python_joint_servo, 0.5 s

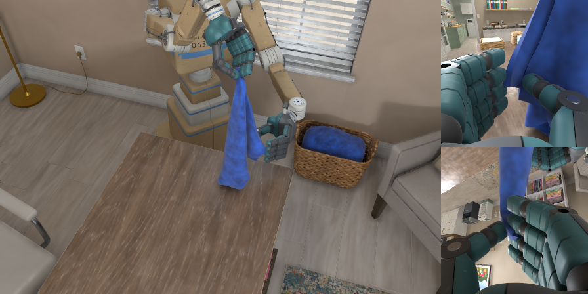R joints 107 28 48 25 -107 -89, 769 -192 1315, 66 12 -75, -21 98 -3, 0, tips 0 -23 177, 43 0 182, 14 0 182, -14 0 182, -43 0 182. L joints 74 5 27 102 -48 2, 850 -118 992, 48 -88 2, -88 -48 0, 24, tips 0 27 180, 43 -23 183, 14 -23 183, -14 -23 183, -43 -23 183. Torso joints 367. Camera 1728 -751 2145, -61 31 -73, 45 89 0
right.servo_j([1.860, 0.493, 0.838, 0.444, -1.876, -1.560])
right.gripper.move(0.000)
right.move_thumb(0.000, -0.023, 0.177)
right.move_index(0.043, 0.000, 0.182)
right.move_middle(0.014, 0.000, 0.182)
right.move_ring(-0.014, 0.000, 0.182)
right.move_little(-0.043, 0.000, 0.182)
left.servo_j([1.287, 0.087, 0.463, 1.784, -0.834, 0.028])
left.gripper.move(0.024)
left.move_thumb(0.000, 0.027, 0.180)
left.move_index(0.043, -0.023, 0.183)
left.move_middle(0.014, -0.023, 0.183)
left.move_ring(-0.014, -0.023, 0.183)
left.move_little(-0.043, -0.023, 0.183)
torso.move(0.367)

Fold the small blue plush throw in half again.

right.servo_j([1.865, 0.490, 0.830, 0.439, -1.870, -1.606])
right.move_thumb(0.000, -0.010, 0.172)
right.move_index(0.043, -0.007, 0.179)
right.move_middle(0.014, -0.006, 0.179)
right.move_ring(-0.014, -0.007, 0.179)
right.move_little(-0.043, -0.007, 0.179)
left.servo_j([1.174, 0.104, 0.674, 1.680, -0.843, 0.168])
left.gripper.move(0.048)
left.move_thumb(0.000, 0.039, 0.180)
left.move_index(0.043, -0.036, 0.183)
left.move_middle(0.014, -0.036, 0.183)
left.move_ring(-0.014, -0.036, 0.183)
left.move_little(-0.043, -0.036, 0.183)
